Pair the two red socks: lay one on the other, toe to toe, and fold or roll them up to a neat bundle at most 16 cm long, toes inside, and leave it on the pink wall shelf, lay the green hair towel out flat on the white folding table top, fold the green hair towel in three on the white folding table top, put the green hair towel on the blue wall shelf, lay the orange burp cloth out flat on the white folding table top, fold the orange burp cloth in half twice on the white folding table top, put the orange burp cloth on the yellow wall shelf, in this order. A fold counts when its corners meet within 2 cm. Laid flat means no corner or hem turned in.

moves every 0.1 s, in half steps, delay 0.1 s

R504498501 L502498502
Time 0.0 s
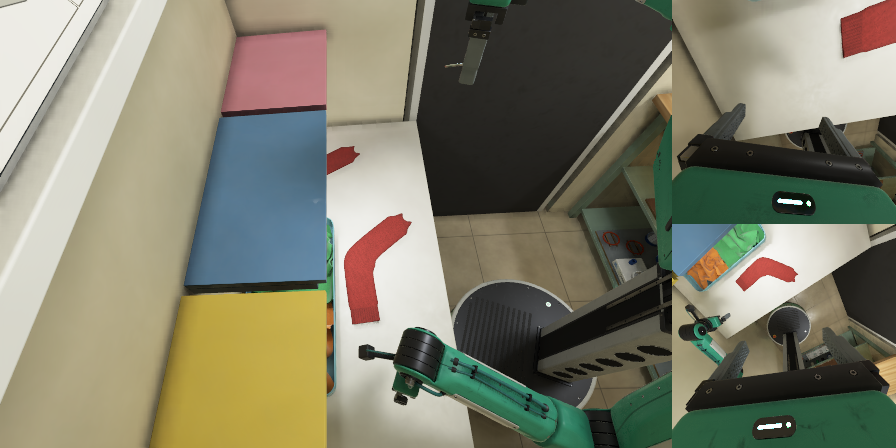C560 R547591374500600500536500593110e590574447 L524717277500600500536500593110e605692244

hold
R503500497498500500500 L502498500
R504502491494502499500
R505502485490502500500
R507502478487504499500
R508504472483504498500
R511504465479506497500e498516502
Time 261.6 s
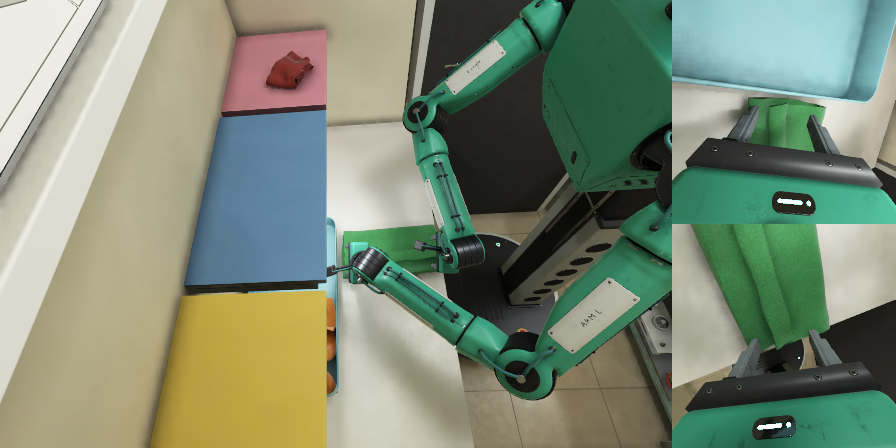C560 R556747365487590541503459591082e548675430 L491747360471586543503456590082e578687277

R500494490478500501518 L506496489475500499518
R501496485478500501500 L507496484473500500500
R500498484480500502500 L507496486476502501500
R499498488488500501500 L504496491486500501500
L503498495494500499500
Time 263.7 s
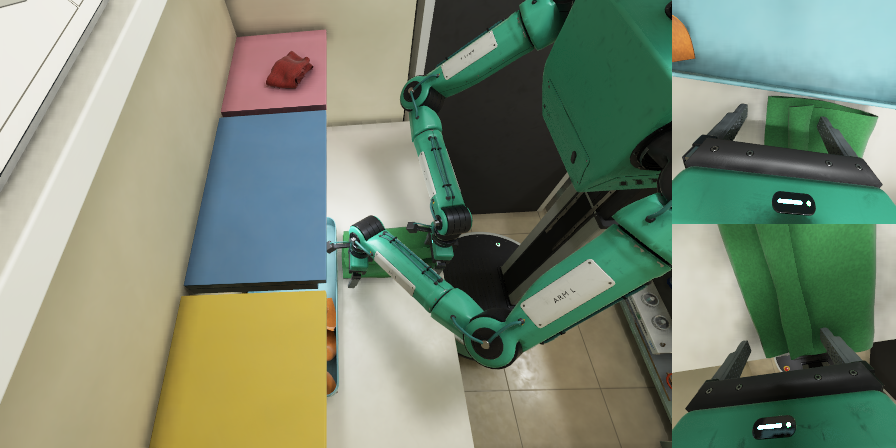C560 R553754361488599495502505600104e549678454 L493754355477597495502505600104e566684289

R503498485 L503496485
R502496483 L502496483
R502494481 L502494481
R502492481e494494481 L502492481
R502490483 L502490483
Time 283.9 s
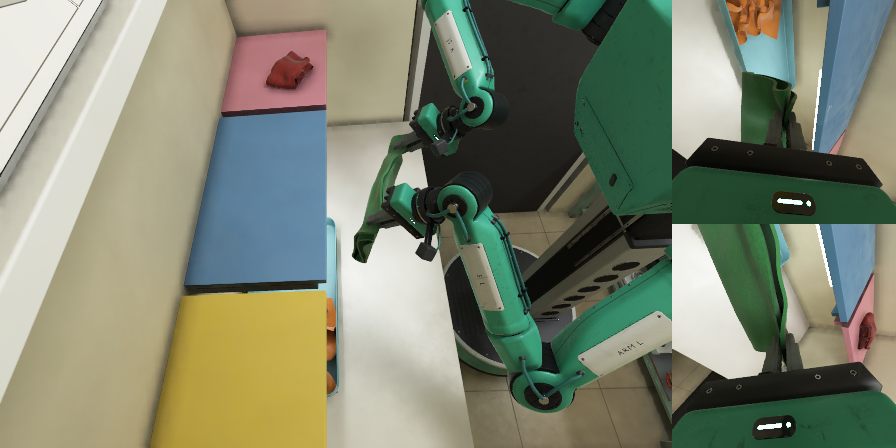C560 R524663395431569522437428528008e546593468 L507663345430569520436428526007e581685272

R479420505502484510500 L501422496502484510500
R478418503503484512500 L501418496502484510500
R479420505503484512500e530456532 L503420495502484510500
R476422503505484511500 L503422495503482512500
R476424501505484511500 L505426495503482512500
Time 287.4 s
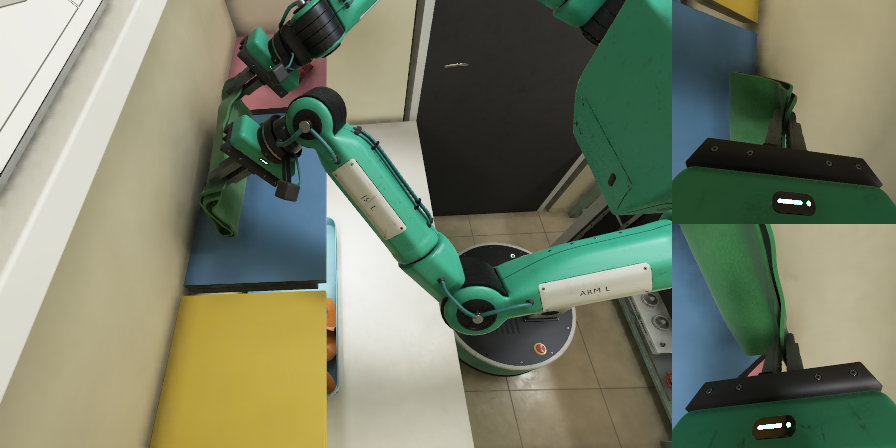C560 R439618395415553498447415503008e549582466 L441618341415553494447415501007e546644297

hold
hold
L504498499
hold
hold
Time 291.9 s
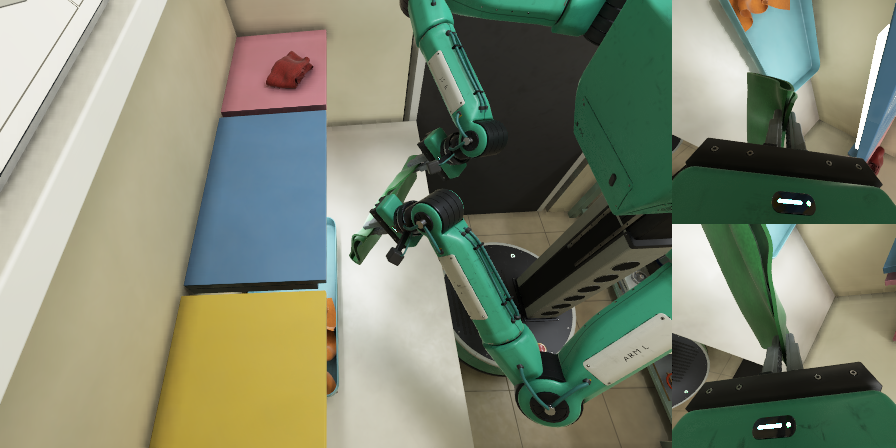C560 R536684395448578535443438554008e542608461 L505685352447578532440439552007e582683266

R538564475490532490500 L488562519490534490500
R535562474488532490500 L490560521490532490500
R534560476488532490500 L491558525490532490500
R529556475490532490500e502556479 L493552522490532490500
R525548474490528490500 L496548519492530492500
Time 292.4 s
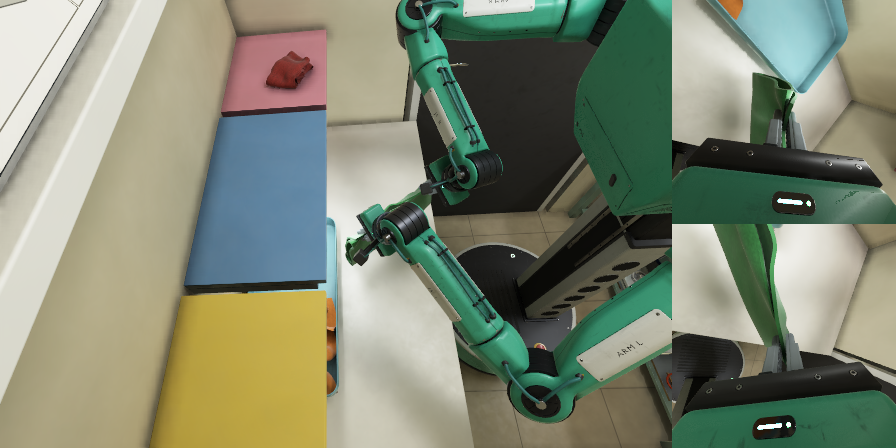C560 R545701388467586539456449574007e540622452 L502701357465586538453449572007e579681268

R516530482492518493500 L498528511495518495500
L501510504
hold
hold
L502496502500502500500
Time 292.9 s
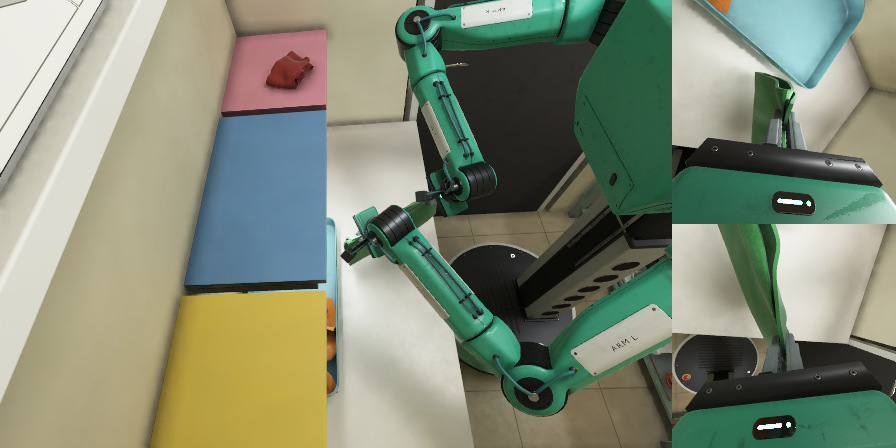C560 R547706385474588539463453580007e541629449 L501706359472588539460453578007e577680270

hold
R500498502
R500498502
hold
hold
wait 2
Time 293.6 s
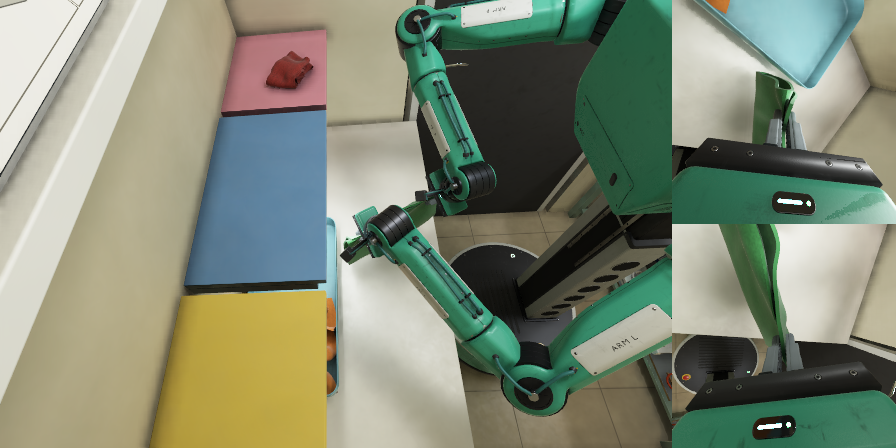C560 R547706386474588539463453580007e541628449 L501706359473588539460453579007e577679270

R510516488498514500500 L500518508498512500500
R515534474498526500500 L499536515496524499500
R518544463496532499500 L498544519496532499500
R516540462496532499500 L498540519496532499500
R518538459496530501500 L498538519496532501500
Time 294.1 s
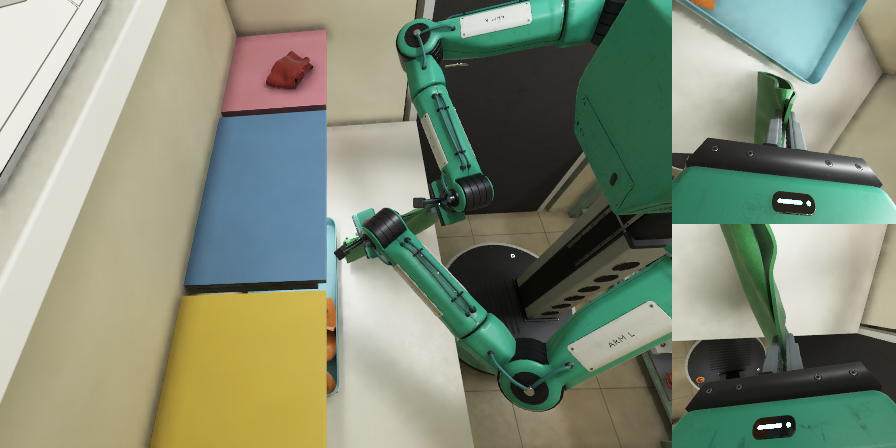C560 R549712381480589541475455585007e541635444 L500712362479589541471455584007e575679273

R516536460496530501500 L500534516496530501500
R511536459496532499500e508536463 L501536512496530499500
R508536461496530499500 L499536506498528498500
R504538462496518501500 L499536496498520500500
R502538463 L501536485
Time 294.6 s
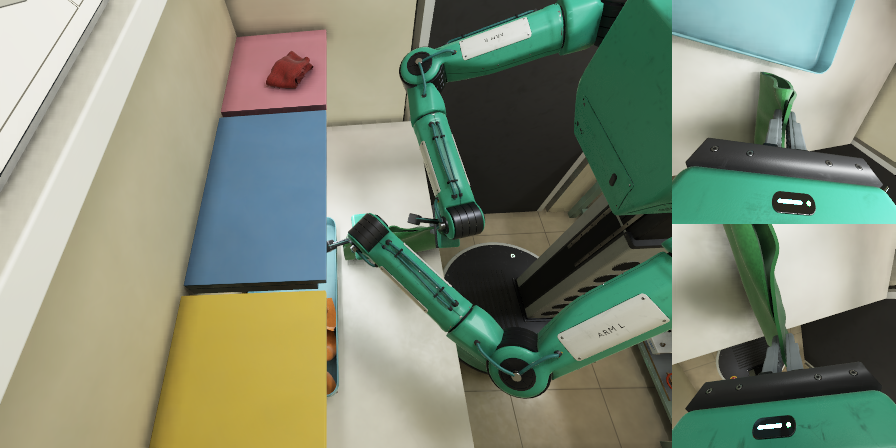C560 R552722370493590543499457590007e544646435 L500723365491590542495457590007e572679278

R502538463 L502538471
R502538463 L502538461
R500538465 L501538457
R500536465 L501538457e512502479
R501536467 L502536461
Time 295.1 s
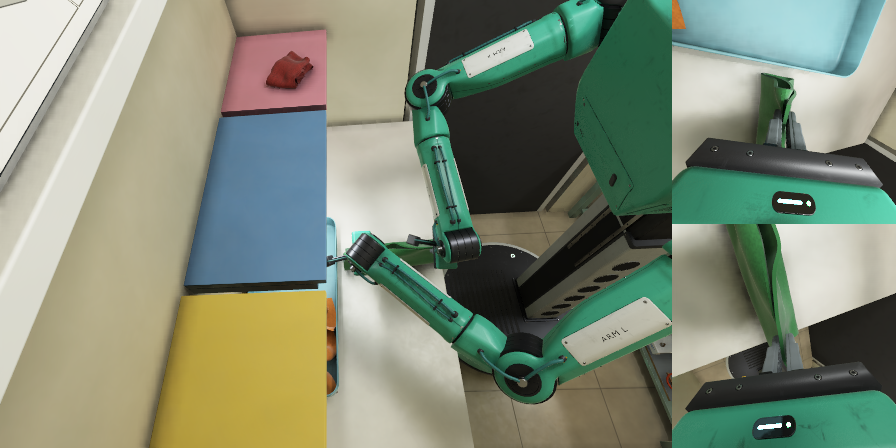C560 R552733360494590542501458591007e547653425 L499733357492590542498458591007e575681275

R500536465 L502534465
R499534467 L501534467
R501534467 L499534467
R501532469e516514460 L499534469
R500532471 L502532471
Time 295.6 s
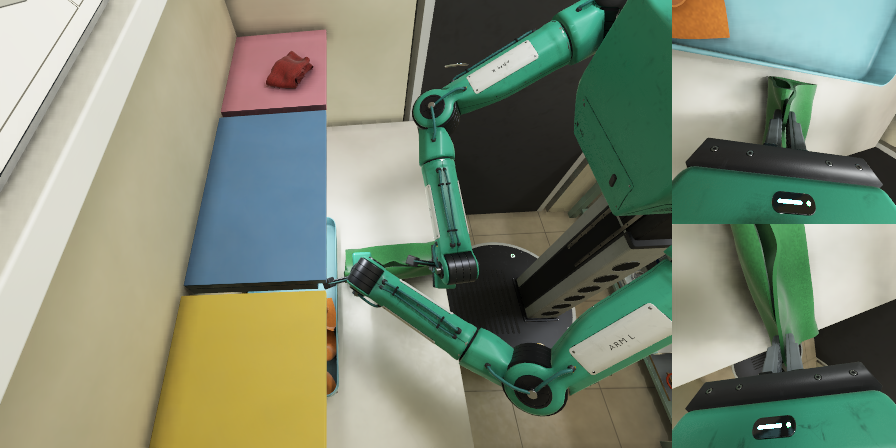C560 R552742351494590542501458591007e551659415 L499743348492590542498458591007e579682270

R500530473 L502532471
R502530473 L502528473
R501528477 L501526475
R502526479 L501526477
R502524479 L502526479
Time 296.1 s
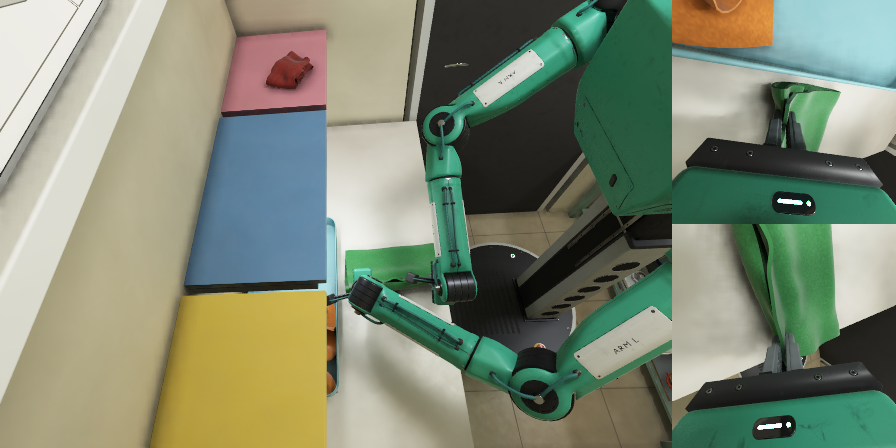C560 R551751344494590542501458591007e556663405 L499751340492590542498458591007e581683269

R502522481 L502522483
R501514487 L502514489
hold
hold
hold
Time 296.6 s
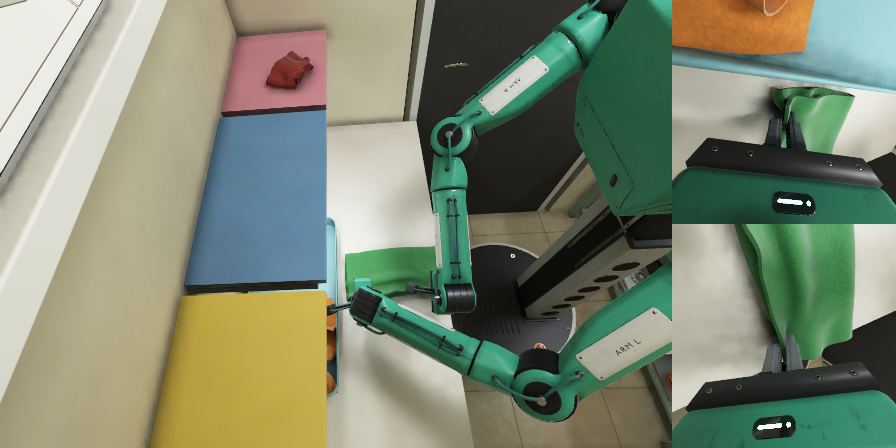C560 R551756340493590542501458591008e560665400 L499756336492590542498457590008e583684269

hold
hold
R500498502500500500505 L500498500500500500504
hold
R503500503500500500506 L502500502498500500504
L503498503
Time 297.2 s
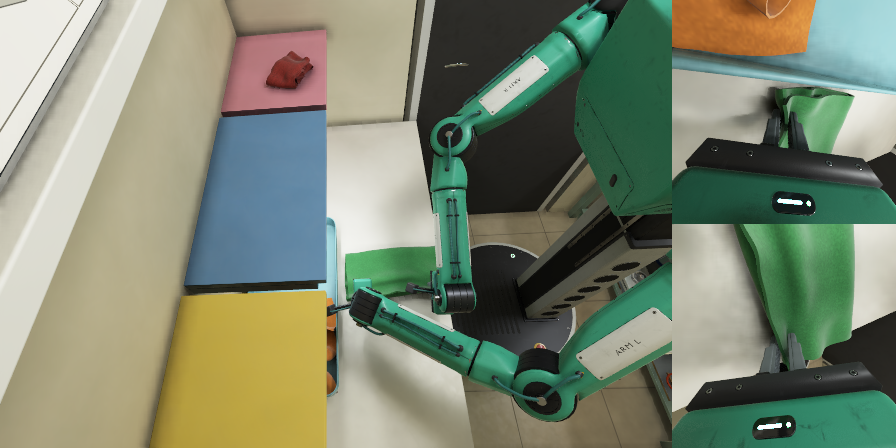C560 R551756340493590542501458591013e560665400 L499756336492590543498457590012e583684269

R502498502
hold
R502494500 L502494500
R502490498 L502490498
R503482495 L501484496
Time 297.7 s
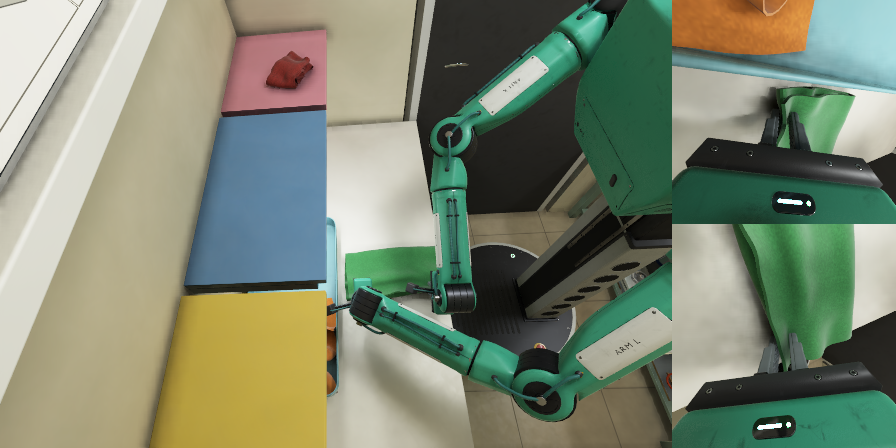C560 R551756340493590542501458591016e560665400 L499756336492590542498458591016e583684268

R504474491 L503480495
R504474491e494484491 L503480493
R504478491 L503482493
R503486495 L503486495
R502492500
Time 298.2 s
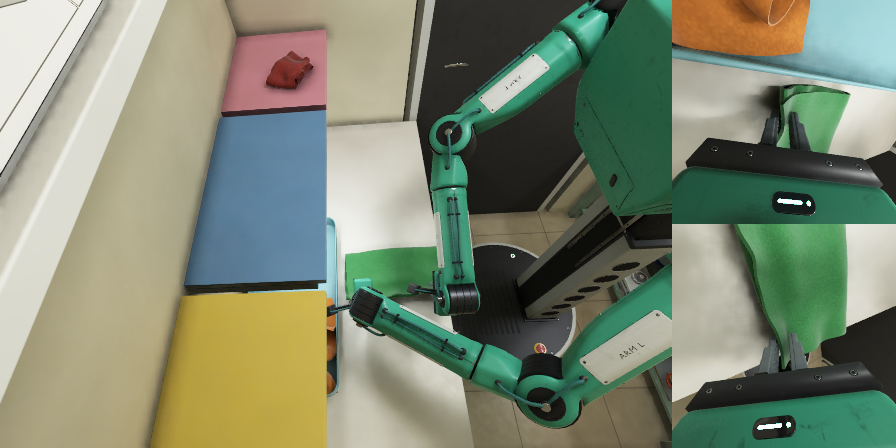C560 R552750337493590542501458591016e558663399 L499752334492590542498458591016e583683266

hold
hold
R502498502500500500494 L501498504500500500492
hold
L502498502
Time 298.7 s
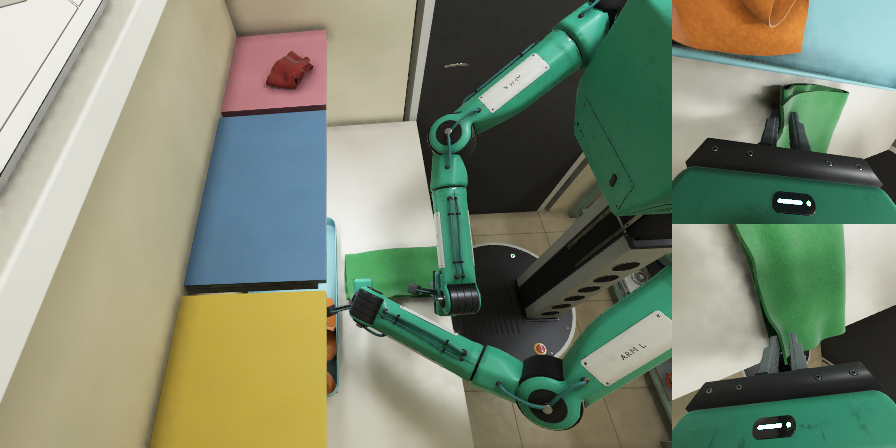C560 R552750337493590542501458591016e558662399 L499751334492590542498458591014e583683266

R503500503500500500497
hold
R500498502500500500505
hold
R502498502 L502498502500500500505
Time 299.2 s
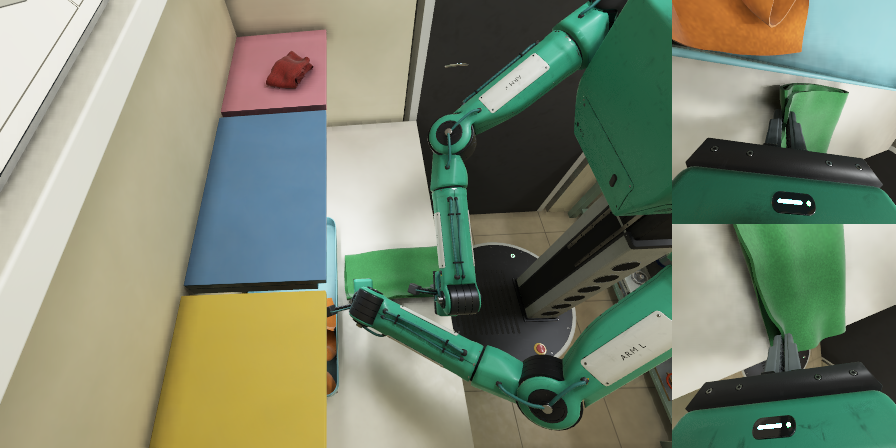C560 R552750337494590542501458591007e558662399 L499751334492590542498458591007e583683266

hold
R502498502498500500495 L502498502500500500494
L500496502500500500494
L500496502500500500494
hold
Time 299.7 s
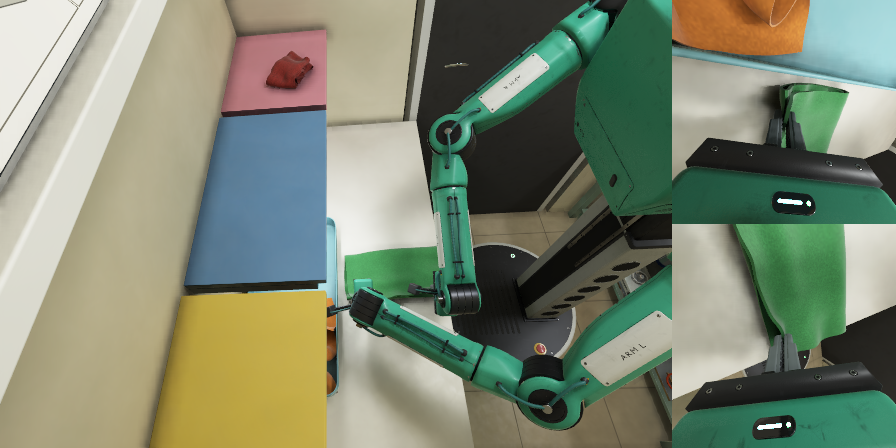C560 R552750337494591542501458591003e558662399 L499751334492590542498458591007e583683266

hold
L502498502
hold
hold
hold
L502498502
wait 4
L501498504
hold
hold
hold
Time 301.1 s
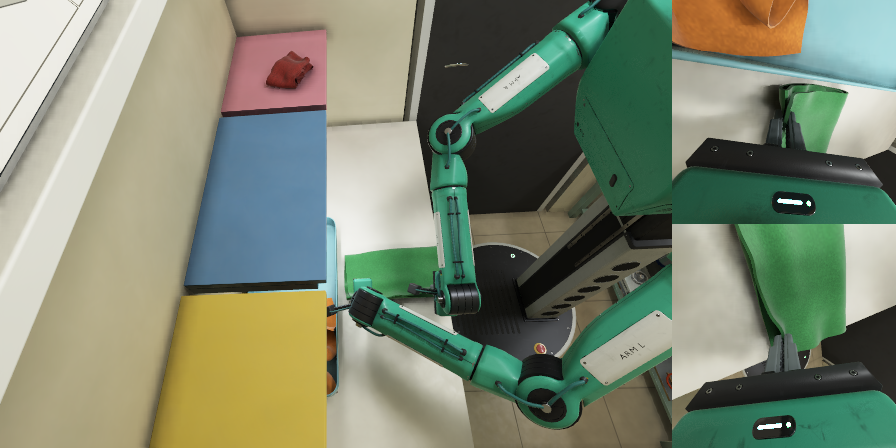C560 R552750337494591542501458591003e558662399 L499751334492590542498458591006e583683266

L502496502500500500505
hold
hold
hold
L502498502500500500512
hold
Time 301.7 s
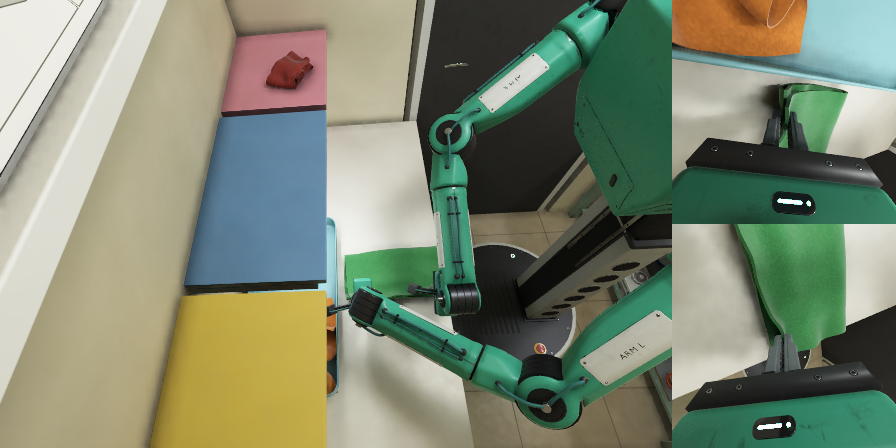C560 R552750337494591542501458591003e558662399 L499751334492590542498457590011e583683266

hold
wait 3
L502496502
L502492500
L502488498
L503484495
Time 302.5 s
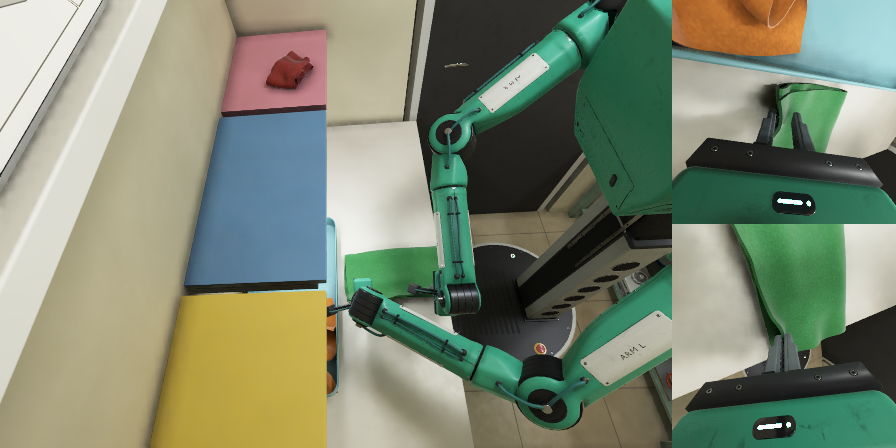C560 R552750337494591542501458591003e558662399 L499751334492590542498457590023e583683266

L503484495
L503486497
hold
L502496500
hold
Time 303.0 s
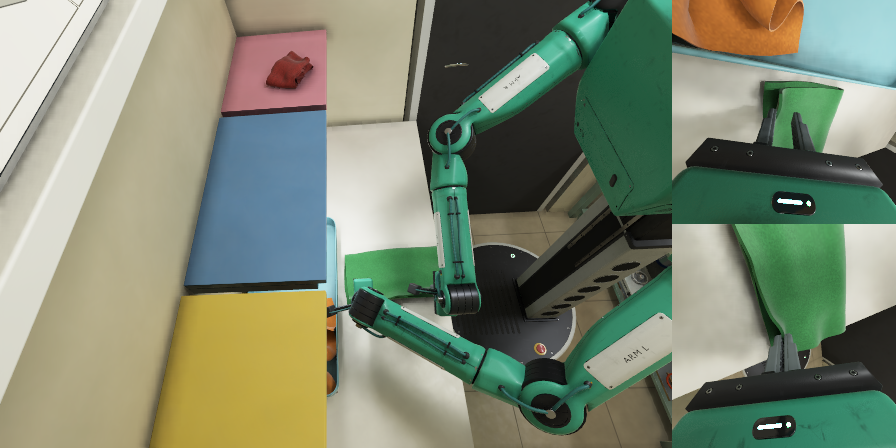C560 R552750337494591542501458591003e558662399 L499748333492590542498457590023e583682264

L502498500500500500488
hold
hold
hold
L502496502498500500489
hold
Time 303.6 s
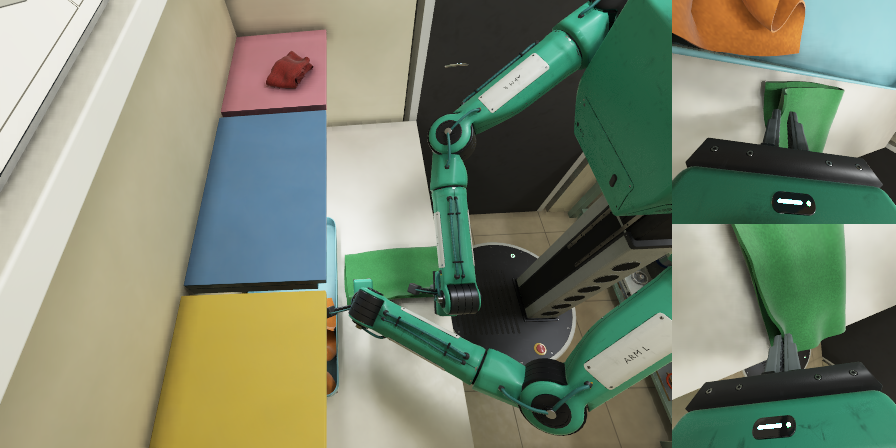C560 R552750337494591542501458591003e558662399 L499748332492590542498457590011e583682264

hold
hold
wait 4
R503494503 L505488485506500501515
R503490503 L507480466511498502530
R501486504 L509476457513498503500
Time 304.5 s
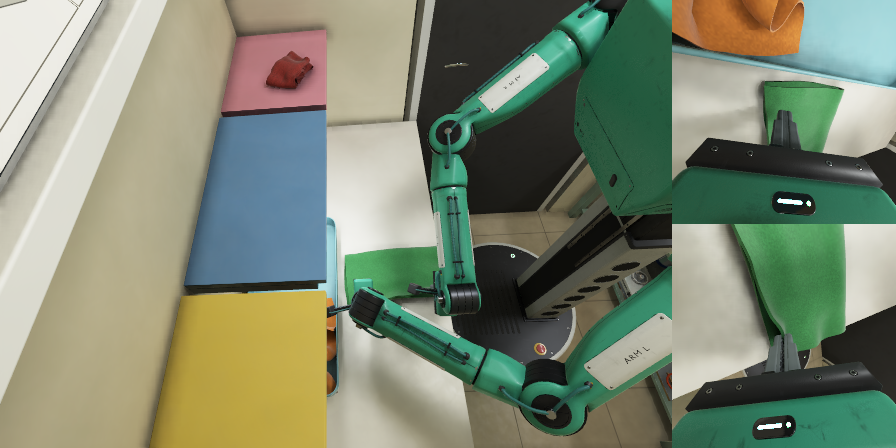C560 R552749337494591542501458591003e558662399 L500747331492590543498457590006e584682263

R502482502 L509478465513498503510
R501478506 L509482475513500501500
R502474508 L506482482513500501507e510494481
R500472510 L507484486515500501500
R501468512 L509486486514500499508
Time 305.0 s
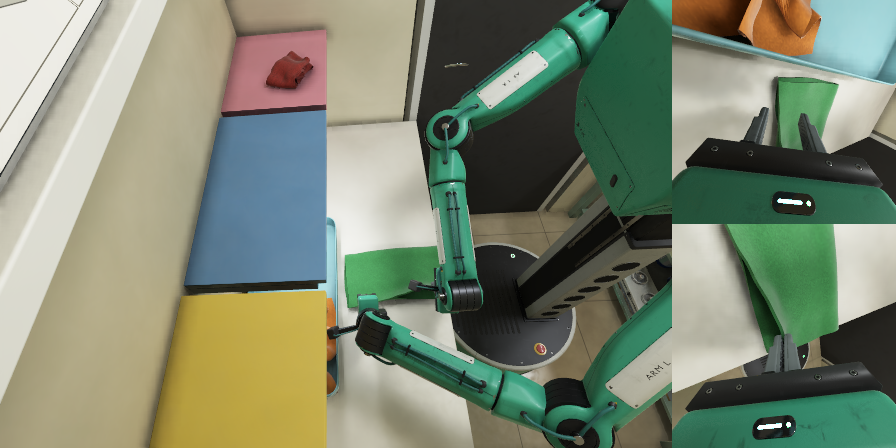C560 R552745338493591542501458591003e556660401 L501742323490584553498447584045e590680255

R502466516502500500500 L510488490514500499500
R500462518 L506486490515500501507
R498458519e482476518 L507488494515500501500
R500458518 L507490496513500501500
R501472512 L506494499508500500500
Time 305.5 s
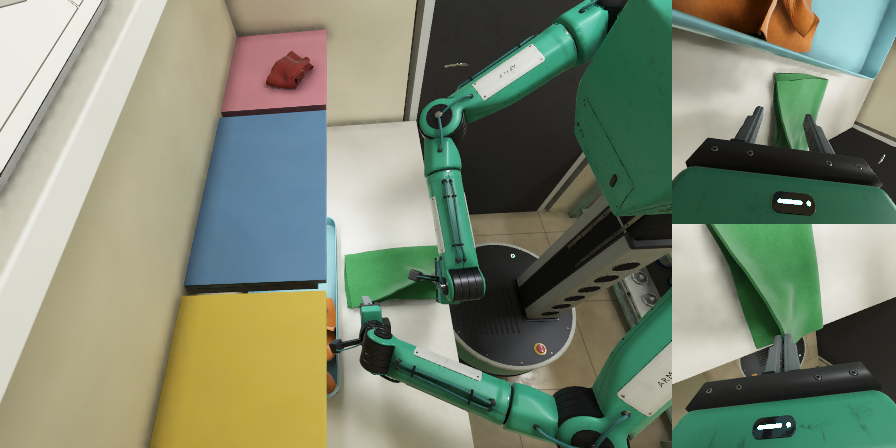C560 R551736341494590542501458591003e552656406 L503739319490576564498436577060e594681251

R502488508
hold
L503498503
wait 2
L503498503
hold
L503498503
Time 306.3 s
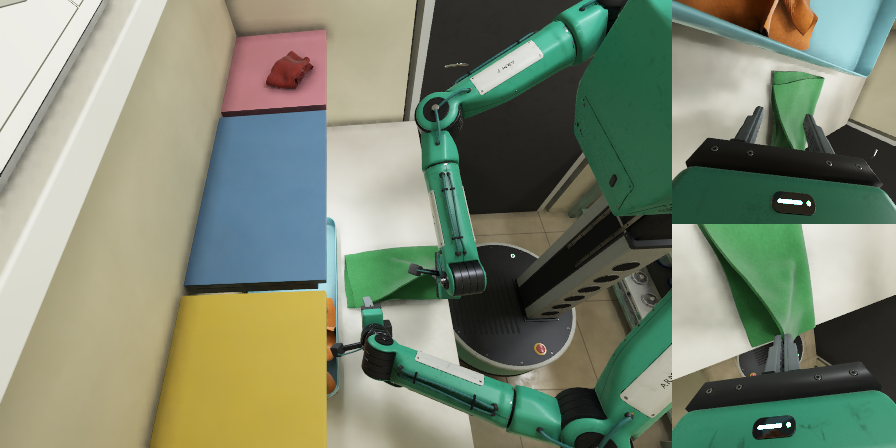C560 R551733343494590542501458591003e551654408 L503739319490574566498433574060e595681251

hold
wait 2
R500488510494494501500 L506500509502498500503
R496476517490490502500 L509502514504496499495
R493470524486488501500 L510502518504494499500
R495472524488488501500 L510502518504494499500
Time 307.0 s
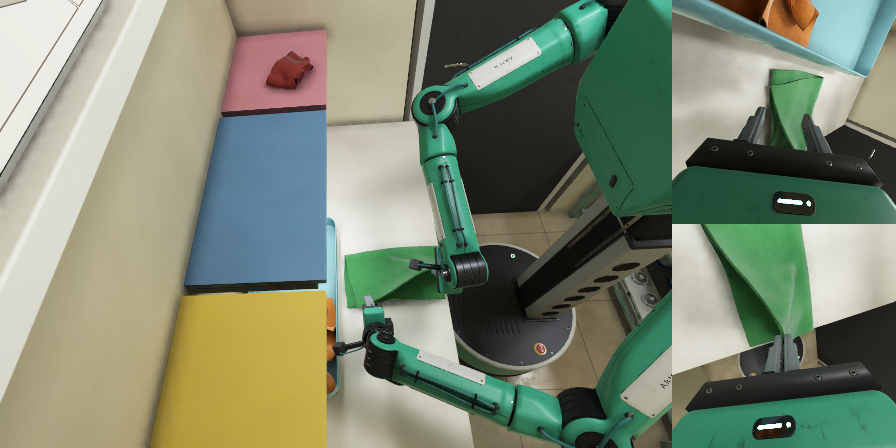C560 R550730345491592538497462592003e549653412 L504740321489573568497432573055e596682251

R495472524488486501500 L510504518504494499500
R495472522488486503500 L510504516503494497495
R495472522488488501500 L509502514503494497500
R495472522488488501500 L507500515
R497482515 L507500511502498500500
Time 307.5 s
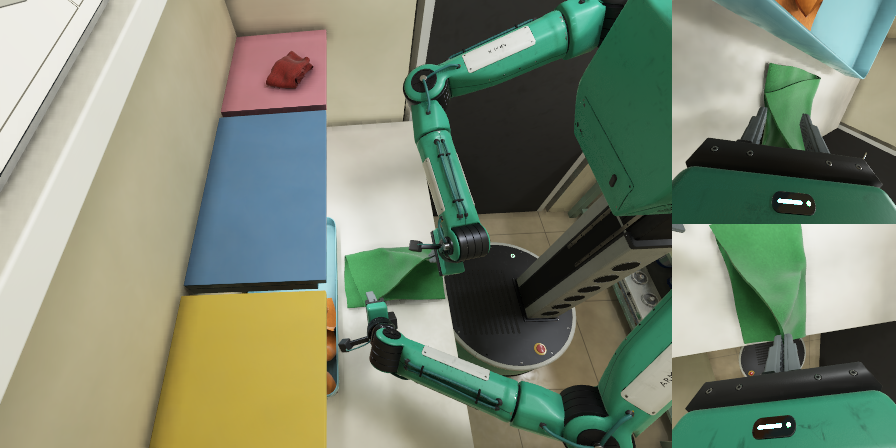C560 R548723350487596526487472595003e545648424 L506741325487571569492430570050e598684252

Re495490507
hold
hold
hold
hold
